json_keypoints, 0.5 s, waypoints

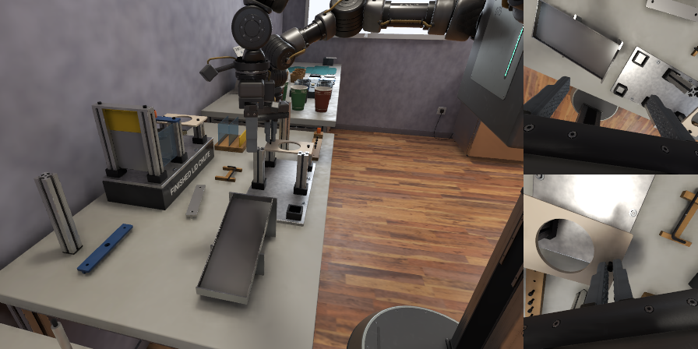R 648 -210 914, 0 0 -100, 80 59 0, 9. L 585 165 1067, 0 0 -100, 30 -95 0, 110. Base. Camera 385 748 1301, 26 -84 -47, -95 -30 1
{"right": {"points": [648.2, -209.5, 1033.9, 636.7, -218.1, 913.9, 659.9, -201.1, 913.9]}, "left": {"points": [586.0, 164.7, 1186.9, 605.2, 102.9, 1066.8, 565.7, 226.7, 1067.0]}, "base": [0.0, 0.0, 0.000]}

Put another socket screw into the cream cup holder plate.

{"right": {"points": [647.8, -210.3, 1027.7, 639.8, -216.3, 907.7, 655.9, -204.4, 907.7]}, "left": {"points": [585.8, 164.8, 1186.9, 605.3, 103.0, 1066.8, 565.7, 226.8, 1066.9]}, "base": [0.2, 0.0, 0.001]}
